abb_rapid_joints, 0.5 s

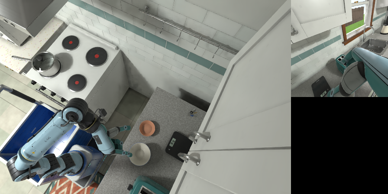R joints -64 3 -6 66 -52 95 120, 639 365 1408, 56 41 -72, 56 -83 -3, 66, tips 18 -3 148, 18 111 151, 7 52 89, -12 48 79, -25 47 71. Camera 725 363 2174, -15 27 -95, 87 49 0
MoveAbsJ [-63.8,2.8,-6.0,66.2,-51.7,95.3,120.0], vmax, fine, tool0;
g_MoveTo 66.3;
Set_thumb [18.2,-2.7,148.4];
Set_index [17.8,111.1,151.2];
Set_middle [7.1,51.7,88.8];
Set_ring [-11.9,48.0,78.9];
Set_little [-25.1,46.6,71.0];

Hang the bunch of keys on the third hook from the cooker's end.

MoveAbsJ [-63.0,10.1,-2.3,65.0,-51.2,87.2,126.0], vmax, fine, tool0;
g_MoveTo 48.0;
Set_thumb [18.2,17.6,149.2];
Set_index [17.8,99.5,152.3];
Set_middle [7.1,51.7,84.8];
Set_ring [-11.9,47.9,74.9];
Set_little [-25.1,46.5,68.0];
